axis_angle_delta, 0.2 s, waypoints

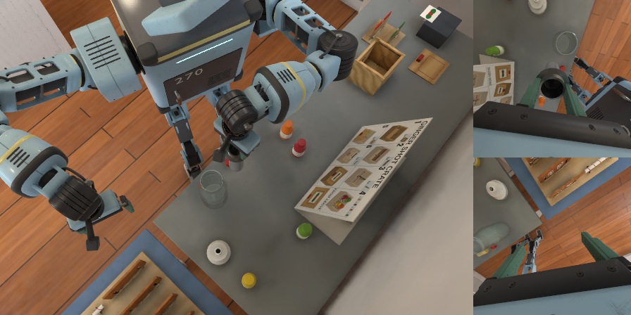R 399 -422 307, 0 0 -100, 0 -100 0, 110. L 392 -45 338, -1 0 -100, -94 -34 1, 45. Base. Camera 720 -220 1219, -32 17 -93, 47 88 0

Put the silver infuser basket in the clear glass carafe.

right position: 0.0 0.0 0.0; rotation: 0.84 -0.55 0.02 0.1
left position: 0.0 -3.4 -0.1; rotation: -0.76 -0.65 -0.08 0.2; gripper: 3.5
base: 0.0 0.0 0.0
